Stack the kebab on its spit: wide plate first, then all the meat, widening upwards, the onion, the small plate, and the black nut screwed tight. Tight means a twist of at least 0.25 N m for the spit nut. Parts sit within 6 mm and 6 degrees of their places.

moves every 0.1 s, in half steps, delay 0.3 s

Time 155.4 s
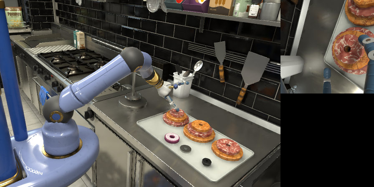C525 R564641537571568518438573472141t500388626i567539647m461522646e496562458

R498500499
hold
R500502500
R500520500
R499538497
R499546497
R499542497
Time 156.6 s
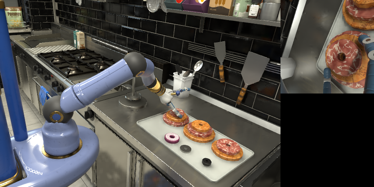C525 R565652536572567517438573470141t500388626i567539647m461522646e498567460

hold
Ri492495501m508495500
Ri486492503
Ri486492503
Ri486492502
Ri483490501m507499499
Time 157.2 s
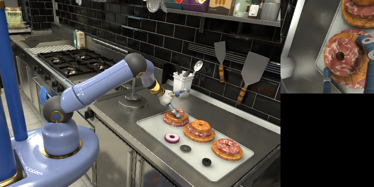C525 R565653536572567517438573470131t500388626i561535648m466519647e498567460

Ri480490501m511499499
Ri479491501m517499498
Ri478494500m522500496
Ri478495500m525501495
Rm525502494
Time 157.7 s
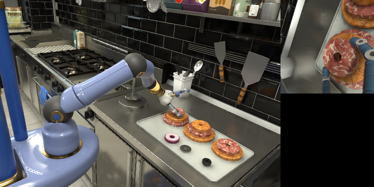C525 R565653536572567517438573470127t500388626i555529649m463518647e499567460

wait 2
R499476502e497492492
R493452505e489478490
R473432518500496500500e478462496
R449426535500490500500e470456501
R435426546500486500500e468458507
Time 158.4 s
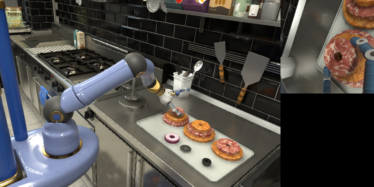C525 R565648536572567517438573471128t500388626i556529649m465520647e498565459

R431432551500486500500e467462508
R430436553500484500500e470468507
R431440551500480500500
R431440551500480500500
R430438553500480500500
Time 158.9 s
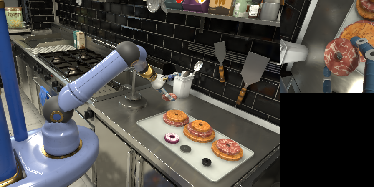C525 R549630548569567526442573464128t500388626i556529649m465520647e489555460

R426434555500478500500e477478506
R423432554500478500500e479482506
R425432553500478500500
R426432555500480500500
R427434553500480500500
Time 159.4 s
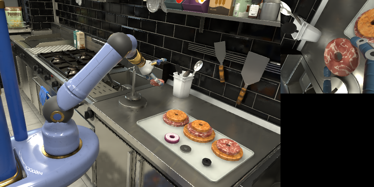C525 R530613563563567538451573453128t500388626i556529649m465520647e482548462

R427442549500482500500
R423454554502484501500e485502531
R419470561500488500500e488510543
R427482558500492500500
R441490549
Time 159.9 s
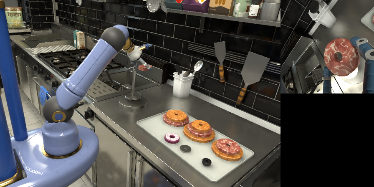C525 R513599576557567547459573446128t500388626i556529649m465520647e477545466

R467496526
R488498510
hold
hold
R501512498500498500500
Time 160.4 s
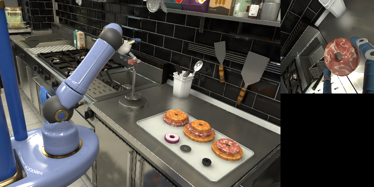C525 R498595588555567550461573444128t500388626i556529649m465520647e473547477

R504528497
R504538495
R502542496
R499542497
R500542500e512514508
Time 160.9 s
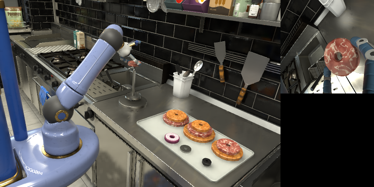C525 R499600588554567551462573444128t500388626i556529649m465520647e474548477

R500542500e512516508
R500546500e509516509
R498560499e510518512
R500576500e514524518
R501588503e515530523
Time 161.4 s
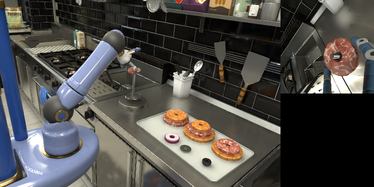C525 R499612588554567551462573444128t500388626i556529649m465520647e476551479

R501594503e517538528
R500592500e516540526
R496588498e515540525
R496574498
R496558498
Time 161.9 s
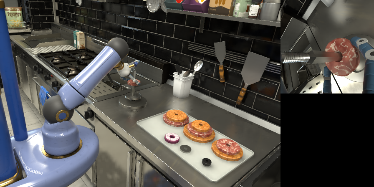C525 R499635588554567550461573444128t500388626i557529649m465520647e480560485

R499540497
R501526498
hold
R498502499
hold
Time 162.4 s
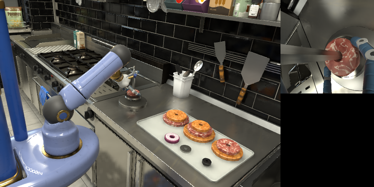C525 R499649588554567551462573444128t500388626i557529649m465520647e482566489

hold
Ri506504500m491505500
Ri504503501m484509499
Ri504502501m483509499
Ri506503499m489505499
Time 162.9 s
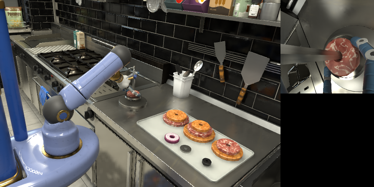C525 R498650588554567551461573444130t500388626i558530649m464522648e482567489

Ri508505498m495504500
Ri510507497m504498500
Ri509507496m506497500
Ri506505497m506497500
Ri503503498
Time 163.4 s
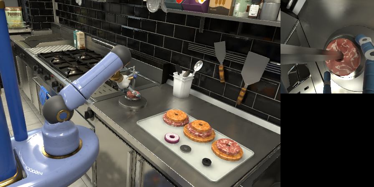C525 R498649588554567551461573444142t500388626i569537648m450529647e482566489

hold
Rm502499500
Rm503498499
R499498497m504497499
R487492485m504497499
R471486468m505498500e497478483
R454488453m500501500e494472479
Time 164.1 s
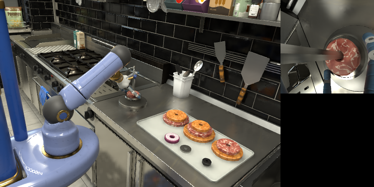C525 R498649588554567551461573444142t500388626i574542645m456525646e482566489

R446494442m498502501e490468480
R444496433e487464476
R453496424500502500500m498501500e490462471
R479494414499506502500e493462459
R515494410497510501500e500462449
